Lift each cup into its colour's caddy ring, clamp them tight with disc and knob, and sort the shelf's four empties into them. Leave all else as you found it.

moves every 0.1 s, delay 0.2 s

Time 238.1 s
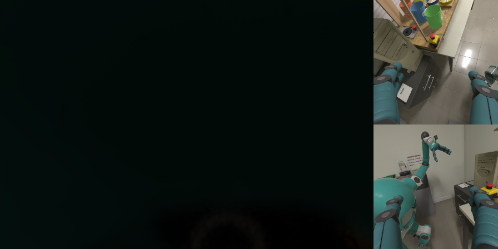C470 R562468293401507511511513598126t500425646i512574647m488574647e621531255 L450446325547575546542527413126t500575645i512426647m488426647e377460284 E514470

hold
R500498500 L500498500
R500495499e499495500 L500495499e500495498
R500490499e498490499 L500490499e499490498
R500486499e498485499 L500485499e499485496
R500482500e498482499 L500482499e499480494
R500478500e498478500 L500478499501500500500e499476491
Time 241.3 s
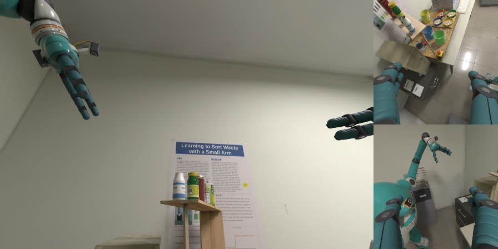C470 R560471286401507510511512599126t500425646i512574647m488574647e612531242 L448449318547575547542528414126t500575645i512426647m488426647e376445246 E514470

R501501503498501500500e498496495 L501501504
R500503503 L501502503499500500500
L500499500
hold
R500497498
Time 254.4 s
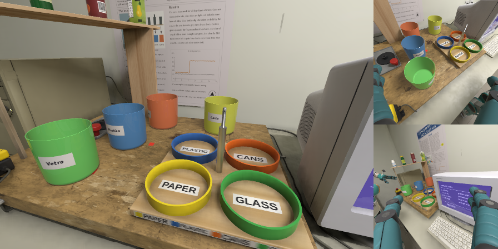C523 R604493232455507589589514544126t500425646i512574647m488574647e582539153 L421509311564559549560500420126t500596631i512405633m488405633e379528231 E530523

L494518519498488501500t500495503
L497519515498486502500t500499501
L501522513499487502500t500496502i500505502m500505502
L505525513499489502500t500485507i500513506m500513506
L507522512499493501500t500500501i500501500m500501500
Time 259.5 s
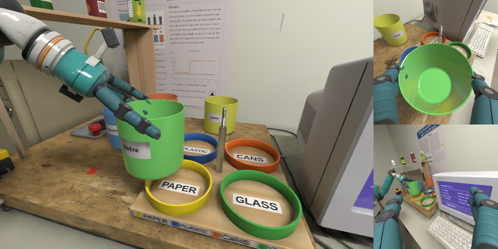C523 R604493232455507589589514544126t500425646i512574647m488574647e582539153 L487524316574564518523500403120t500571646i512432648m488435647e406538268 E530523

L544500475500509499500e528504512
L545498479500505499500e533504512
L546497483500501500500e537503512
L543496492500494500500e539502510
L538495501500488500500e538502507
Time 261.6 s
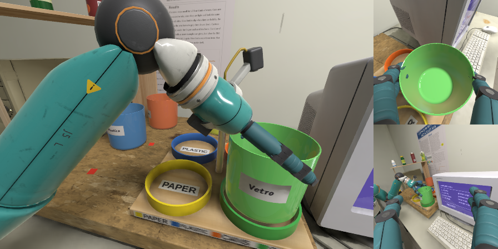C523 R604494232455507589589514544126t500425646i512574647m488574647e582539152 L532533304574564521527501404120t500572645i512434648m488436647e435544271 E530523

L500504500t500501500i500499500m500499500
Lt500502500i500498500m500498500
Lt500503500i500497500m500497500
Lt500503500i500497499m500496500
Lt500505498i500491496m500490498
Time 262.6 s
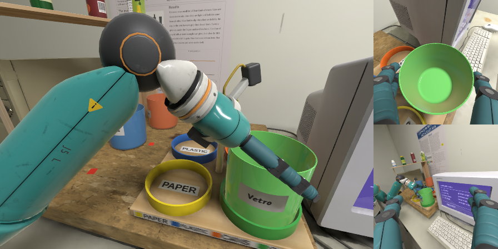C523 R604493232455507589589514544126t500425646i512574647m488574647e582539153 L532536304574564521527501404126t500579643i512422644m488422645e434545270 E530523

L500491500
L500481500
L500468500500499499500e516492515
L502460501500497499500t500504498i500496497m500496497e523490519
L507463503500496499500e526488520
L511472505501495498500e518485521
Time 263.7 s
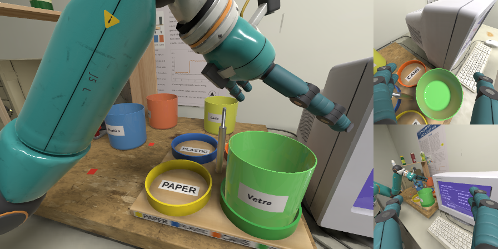C523 R604494232455507589589514544126t500425646i512574647m488574647e582539153 L536516312573561531538501407126t500583641i512418642m488418642e444535285 E530523

L491508551501491498500e494499502
L490509550501492498500e494497504
L490508551501492498500e494496506
L489508551502492498500e497495506
L489507551502491498500
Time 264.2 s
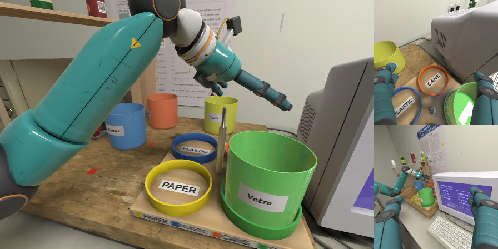C523 R604493232455507589589514544126t500425646i512574647m488574647e582539153 L532519339570557543552500414126t500583641i512418642m488418642e440534287 E530523

L489505550502491498500
L488505550502492498500
L487504551502492498500
L489504550501491498500e508489511
L493508547502491498500e513491509
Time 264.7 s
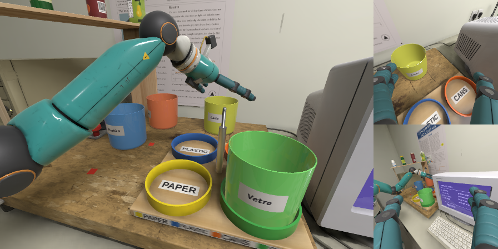C523 R604493232455507589589514544126t500425646i512574647m488574647e582539153 L525522367565554554564500423126t500583641i512418642m488418642e440528293 E530523

L498513541502491499500e515492506
L502514528502493499500e514496503
L505510515501495499500
L504508506
L502501502501499500500
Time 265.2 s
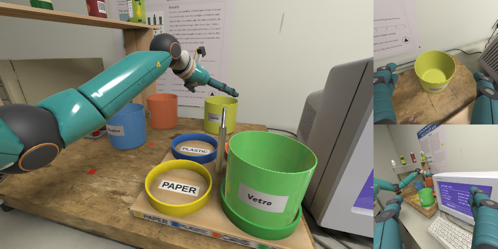C523 R604494232455507589589514544126t500425646i512574647m488574647e582539152 L523528389558551564575500433126t500583641i512418642m488418642e447525296 E530523

hold
hold
hold
L503504502t500499501i500499500m500499500
L507509505t500495503i500502501m500502501
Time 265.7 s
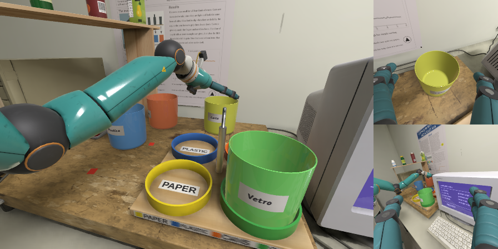C523 R604493232455507589589514544126t500425646i512574647m488574647e582539153 L524529390557550566576500435126t500583641i512418642m488418642e447525296 E530523

L510514509t500499500i500502501m500502501
L511517511
L512519512t500502499
L511518511t500498502i500502502m500502502
L509515509t500497502i500503502m500503502
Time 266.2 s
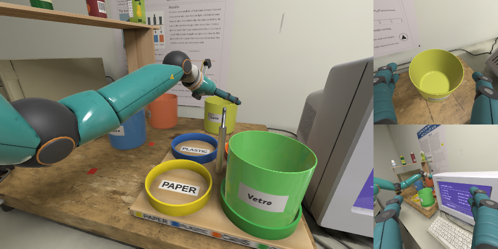C523 R604493232455507589589514544126t500425646i512574647m488574647e582539153 L529537395557550565576500435126t500581641i512419642m488420643e452522297 E530523

L506511507t500495503i500504503m500504503
L503506504t500495502i500505503m500505503
Li500506502m500506502
Li500507501m500507501
Lt500498501
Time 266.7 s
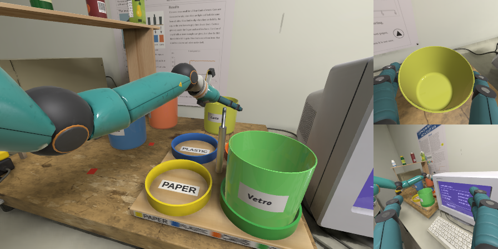C523 R604493232455507589589514544126t500425646i512574647m488574647e582539153 L532542398557550566576500435126t500576645i512425646m488425646e456520299 E530523

Lt500498500i500505500m500505500
Lt500497500i500505500m500505500
Lt500499500i500503500m500505500
Lt500501500i500499500m500505500
Lt500493502i500505501m500503501
Lt500485504i500511502m500507502
L500499500t500480505i500515503m500512503
L500493500m500514503
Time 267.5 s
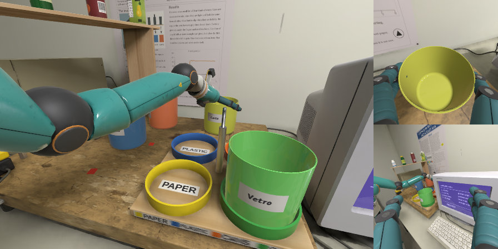C523 R604493232455507589589514544126t500425646i512574647m488574647e582539153 L532542398556550566576500435121t500571646i512433646m488434646e456520299 E530523

L500486500500501500500i500516503m500516503
L499483498500502500500t500483503i500517503
L497483494500503500500
L491481485500505500500e485508497
L485479476500507500500e477513494
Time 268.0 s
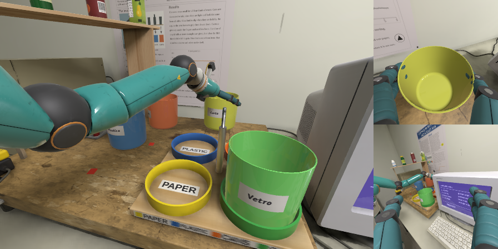C523 R604493232455507589589514544126t500425646i512574647m488574647e582539152 L531535396558550564574500433119t500570646i512433646m488434647e454519300 E530523

L481479468500509500500e470514492
L477479463500509500500e466513491
L475484461499510500500e463513489
L472490460499510499500e462512487
L470496460500510499500e460512483
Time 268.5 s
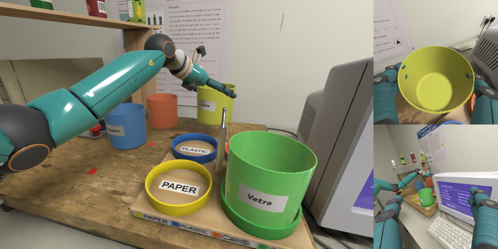C523 R604493232455507589589514544126t500425646i512574647m488574647e582539153 L521524379567550554563501422119t500570646i512433646m488434647e437526295 E530523

L470499460500510500500e461510481
L470504460499510500500e462510479
L471504459499509500500e463509477
L474503457500509500500e465507475
L478500456500508499500e469506474
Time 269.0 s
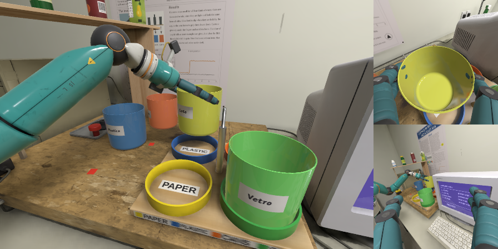C523 R604494232455507589589514544126t500425646i512574647m488574647e582539152 L505524356576550542548500412119t500570646i512433646m488434647e417532284 E530523

L483499454499508500500e473505475
L487498452499507500500
L491495451500506500500
L494497452500507500500
L495500457500507500500e486504477
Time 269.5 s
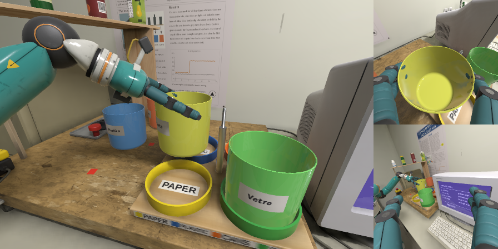C523 R604493232455507589589514544126t500425646i512574647m488574647e582539153 L496524330580550532536501407119t500570646i512433646m488434647e402535270 E530523

L496505464499507499500
L498509477499507499500
L499511489500506500500
L500508497
hold
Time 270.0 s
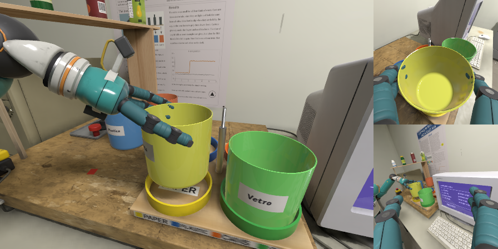C523 R604494232455507589589514544126t500425646i512574647m488574647e582539153 L495527314584550522525500403119t500570646i512433646m488434647e396536261 E530523

L500500500
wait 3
L501505500
L502511500501500501500
L501514500
L500514500
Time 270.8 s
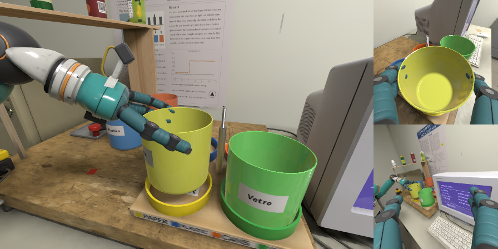C523 R604494232455507589589514544126t500425646i512574647m488574647e582539153 L495529314584550521524501403119t500570646i512433646m488434647e396537259 E530523

L500514500
L500512500t500488503i500513503m500512502
L500508500t500496501i500504501m500504501
L500504500t500501500i500499500m500499500
Lt500502500i500498500m500498500
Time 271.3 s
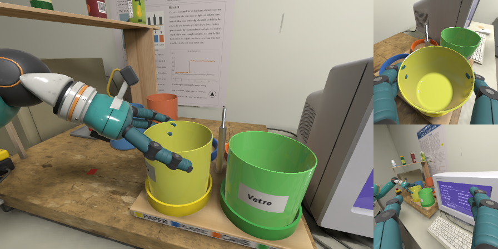C523 R604494232455507589589514544126t500425646i512574647m488574647e582539153 L495536314583551521524501403119t500570645i512433646m488434647e396538255 E530523

Lt500503500i500497500m500497500
Lt500503500i500496500m500496500
Lt500508498i500491498m500491498
Lt500506498i500493498m500492498
Lt500503499
hold
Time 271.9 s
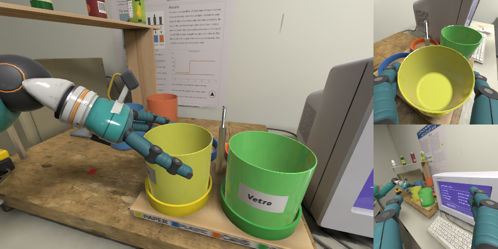C523 R604494232455507589589514544126t500425646i512574647m488574647e582539153 L495537314583551521524501403126t500579643i512423645m488424645e396538255 E530523

L500497500
L500491500
L500482500e503499508
L500472500500498500500e504497514
L500468502500497500500t500504498i500496498m500496498e503495520
L499473507500496501500e503494521
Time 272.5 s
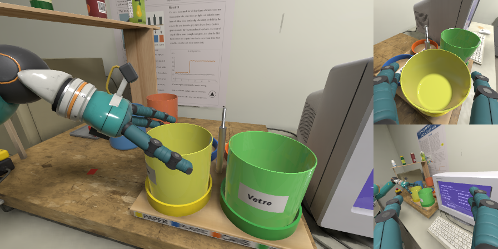C523 R604494232455507589589514544126t500425646i512574647m488574647e582539153 L495531314583551522525501403126t500580643i512422644m488422645e397537259 E530523

L497481514499494501500t500503498m500496498
L494488528500492501500
L492497539499490502500m500499499
L490502545499488502500
L489505548499487502500
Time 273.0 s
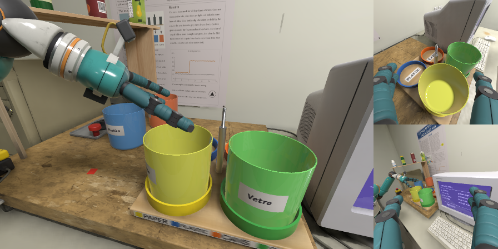C523 R604493232455507589589514544126t500425646i512574647m488574647e582539153 L493520323579552531535501407126t500583641i512418642m488418642e399534270 E530523

L488505548499487502500e510497515
L487504548499486503500e512497516
L486502547499484503500e512495517
L485499547498483502500e513493518
L485499547498483502500
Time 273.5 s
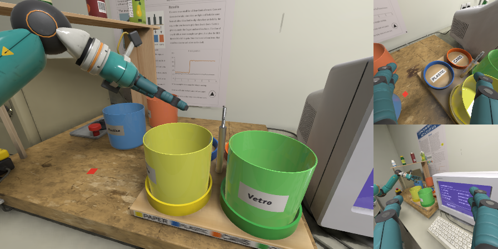C523 R604493232455507589589514544126t500425646i512574647m488574647e582539153 L486522350567557548557501418126t500583641i512418642m488418642e404531279 E530523

L485498547498482503500
L484498546498483502500
L484496547499484502500e516489521
L484497547498485502500e519487522
L487500546498485501500
